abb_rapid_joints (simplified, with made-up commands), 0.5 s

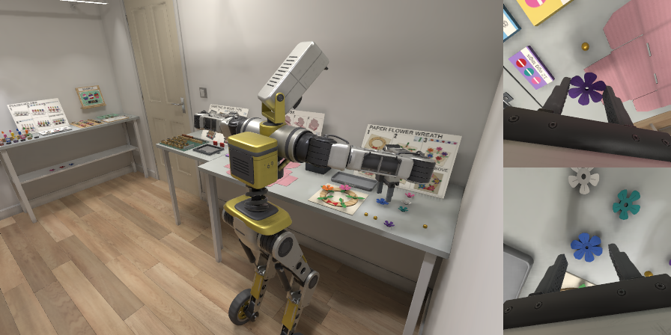R joints 75 56 -88 96 -99 81 -103, 456 -285 44, 0 0 -100, -59 -81 0, 66. L joints 105 97 -114 82 89 -81 -46, 305 610 82, 0 0 -100, -53 -85 0, 52. Torso joints 395. Base. Camera -666 -711 672, 58 70 -40, 76 -65 -4
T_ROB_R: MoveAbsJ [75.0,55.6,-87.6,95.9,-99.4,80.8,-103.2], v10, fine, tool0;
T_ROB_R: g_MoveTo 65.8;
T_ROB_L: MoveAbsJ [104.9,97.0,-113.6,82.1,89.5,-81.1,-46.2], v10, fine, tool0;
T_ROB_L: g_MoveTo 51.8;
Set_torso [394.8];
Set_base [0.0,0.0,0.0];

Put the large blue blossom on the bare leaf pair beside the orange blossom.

T_ROB_R: MoveAbsJ [75.0,55.3,-87.6,95.9,-99.6,80.8,-102.9], v10, fine, tool0;
T_ROB_L: g_MoveTo 41.9;
